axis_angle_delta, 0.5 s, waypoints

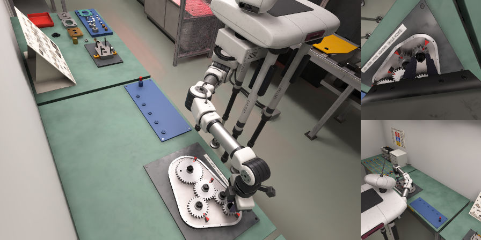R 602 544 70, 0 0 -100, 45 90 0, 24. Base. Camera 1021 680 832, -45 -53 -72, -84 53 13

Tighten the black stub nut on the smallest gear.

position: 0.0 0.0 0.0; rotation: 0.00 0.00 1.00 69.1
base: 0.0 0.0 0.0
